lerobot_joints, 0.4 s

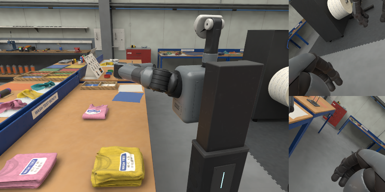R joints 37 49 -51 125 12 -93 80, 565 -136 150, 21 -5 -98, 94 -25 21, 32, tips 17 22 123, 26 71 125, 6 72 124, -15 72 121. L joints 78 53 -76 87 105 -43 -21, 666 61 151, 5 -8 -100, -45 89 -9, 31, tips 17 -23 124, 26 -71 125, 6 -70 125, -15 -71 121. Torso joints 649. Base. Camera -679 474 606, 91 -21 -35, -23 -97 1
{"right_j1.pos": 37.0, "right_j2.pos": 49.1, "right_j3.pos": -50.8, "right_j4.pos": 124.8, "right_j5.pos": 11.5, "right_j6.pos": -92.8, "right_j7.pos": 80.4, "right_grip.pos": 34, "right_thumb_x.pos": 16.6, "right_thumb_y.pos": 22.4, "right_thumb_z.pos": 123.2, "right_index_x.pos": 25.7, "right_index_y.pos": 70.8, "right_index_z.pos": 124.5, "right_middle_x.pos": 5.6, "right_middle_y.pos": 71.5, "right_middle_z.pos": 124.3, "right_ring_x.pos": -14.8, "right_ring_y.pos": 71.5, "right_ring_z.pos": 121.1, "left_j1.pos": 77.9, "left_j2.pos": 53.1, "left_j3.pos": -75.8, "left_j4.pos": 86.7, "left_j5.pos": 104.5, "left_j6.pos": -42.7, "left_j7.pos": -20.9, "left_grip.pos": 32, "left_thumb_x.pos": 16.6, "left_thumb_y.pos": -23.3, "left_thumb_z.pos": 123.7, "left_index_x.pos": 25.7, "left_index_y.pos": -70.9, "left_index_z.pos": 125.0, "left_middle_x.pos": 5.6, "left_middle_y.pos": -70.5, "left_middle_z.pos": 124.8, "left_ring_x.pos": -14.7, "left_ring_y.pos": -70.5, "left_ring_z.pos": 120.9, "t1.pos": 649.5, "forward.pos": 0.0, "left.pos": 0.0, "turn_left.pos": 0.0}

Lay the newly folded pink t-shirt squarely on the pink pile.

{"right_j1.pos": 37.2, "right_j2.pos": 48.9, "right_j3.pos": -50.9, "right_j4.pos": 124.3, "right_j5.pos": 11.7, "right_j6.pos": -92.6, "right_j7.pos": 80.3, "right_grip.pos": 34, "right_thumb_x.pos": 16.7, "right_thumb_y.pos": 22.7, "right_thumb_z.pos": 123.2, "right_index_x.pos": 25.4, "right_index_y.pos": 70.9, "right_index_z.pos": 124.5, "right_middle_x.pos": 5.6, "right_middle_y.pos": 71.6, "right_middle_z.pos": 124.3, "right_ring_x.pos": -14.7, "right_ring_y.pos": 71.6, "right_ring_z.pos": 121.0, "left_j1.pos": 77.8, "left_j2.pos": 52.5, "left_j3.pos": -75.7, "left_j4.pos": 85.7, "left_j5.pos": 104.9, "left_j6.pos": -43.0, "left_j7.pos": -21.4, "left_grip.pos": 32, "left_thumb_x.pos": 16.7, "left_thumb_y.pos": -23.3, "left_thumb_z.pos": 123.8, "left_index_x.pos": 25.3, "left_index_y.pos": -71.0, "left_index_z.pos": 125.0, "left_middle_x.pos": 5.6, "left_middle_y.pos": -71.1, "left_middle_z.pos": 124.8, "left_ring_x.pos": -14.4, "left_ring_y.pos": -70.6, "left_ring_z.pos": 120.9, "t1.pos": 649.5, "forward.pos": -34.5, "left.pos": 0.0, "turn_left.pos": 0.1}
